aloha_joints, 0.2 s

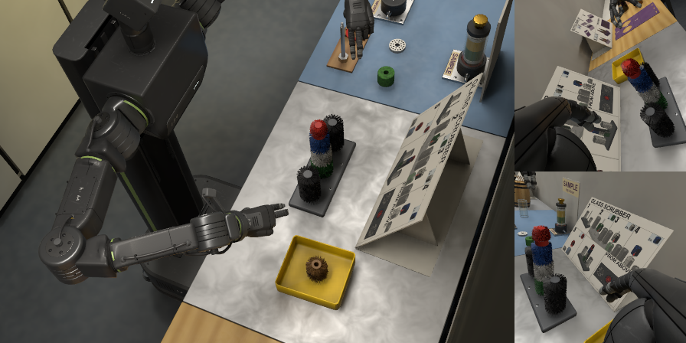R joints 112 79 -107 115 123 -53 4, 436 -223 232, -27 42 -86, 84 55 1, 81, tips 12 -10 103, 20 89 104, 5 89 106, -8 34 55, -18 33 50. L joints 135 69 -120 105 126 -65 -31, 471 262 299, 0 -1 -100, -48 88 -1, 81, tips 12 11 103, 20 -89 104, 5 -89 105, -8 -33 55, -18 -33 50. Torso joints 740. Base. Camera 889 -799 1555, -32 43 -84, 90 42 -13
[2.348, 1.198, -2.087, 1.825, 2.198, -1.142, -0.538, 1.00, 0.012, 0.011, 0.103, 0.020, -0.089, 0.104, 0.005, -0.089, 0.105, -0.008, -0.033, 0.055, -0.018, -0.033, 0.050, 1.953, 1.379, -1.870, 2.013, 2.151, -0.929, 0.069, 1.00, 0.012, -0.010, 0.103, 0.020, 0.089, 0.104, 0.005, 0.089, 0.106, -0.008, 0.034, 0.055, -0.018, 0.033, 0.050, 0.740, 0.000, 0.000, 0.000]

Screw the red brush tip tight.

[2.375, 1.238, -2.104, 1.824, 2.163, -1.155, -0.496, 1.00, 0.012, 0.011, 0.104, 0.020, -0.089, 0.105, 0.005, -0.090, 0.105, -0.008, -0.033, 0.055, -0.018, -0.033, 0.050, 1.952, 1.378, -1.870, 2.013, 2.150, -0.929, 0.068, 1.00, 0.012, -0.011, 0.104, 0.020, 0.089, 0.104, 0.005, 0.090, 0.106, -0.009, 0.035, 0.054, -0.018, 0.033, 0.050, 0.740, 0.000, 0.000, 0.000]
